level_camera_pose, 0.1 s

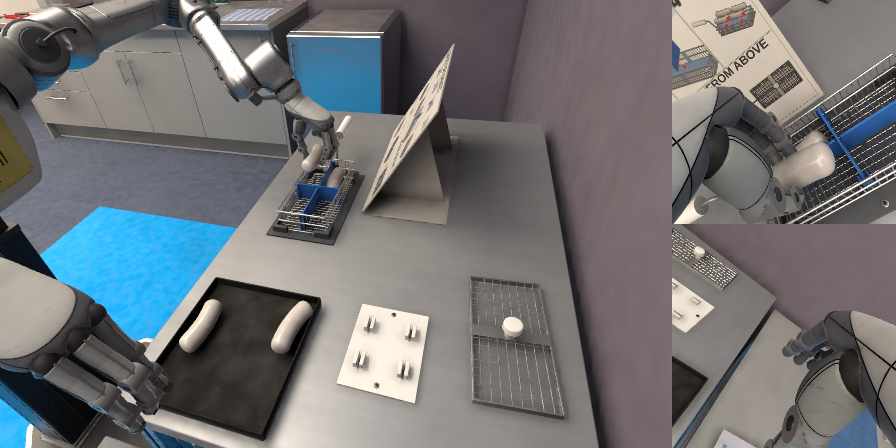R -242 325 197, 0 100 0, 96 0 -29, 104, tips 9 -10 133, 25 112 135, 7 113 135, -11 113 131. L -84 486 859, -7 100 2, -95 -7 29, 26, tips 15 -28 134, 26 -70 135, 7 -70 136, -11 -46 60. Base. Camera 583, -4 63 77, 100 7 0
R440581299500600500596500471104t500500500i500500500m500500500r500500500 L479622465493600502405493529026t500500500i500500500m500500500r500500500 B500500500

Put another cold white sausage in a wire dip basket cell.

L479622465493600502405493529011t501488497i499505499m499507498
